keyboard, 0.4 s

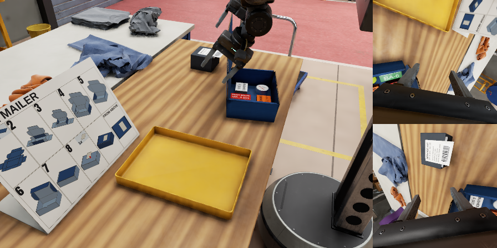R 168 416 1219, -54 84 1, 84 54 -5, 75. L 92 417 838, -50 84 20, -79 -54 28, 74. Base. Camera 635, 0 60 80, 100 0 0

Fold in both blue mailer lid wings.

R> d23 f3 s14 k9 q1 l4 x1 L> d26 f4 w4 i7 e1 l7 x1
